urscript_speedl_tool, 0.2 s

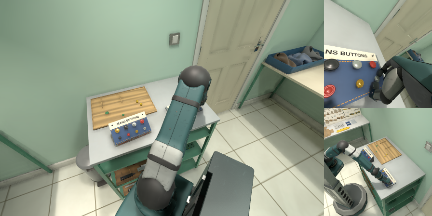R 246 731 702, 0 100 0, 44 0 90, 11, tips 17 29 106, 18 65 107, 6 44 65. Base. Head -60 46. Camera 748, 0 72 70, 100 0 0

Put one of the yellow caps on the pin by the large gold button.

speedl(in_tool([0.000, 0.000, 0.000, 0.00, 0.00, 0.00]), a=5)
rq_move(227)
set_thumb([0.000, 0.000, 0.000])
set_index([0.004, 0.000, 0.005])
set_middle([0.000, -0.005, 0.020])
set_base([0.000, 0.000, 0.00])
set_head([0.00, 0.00])
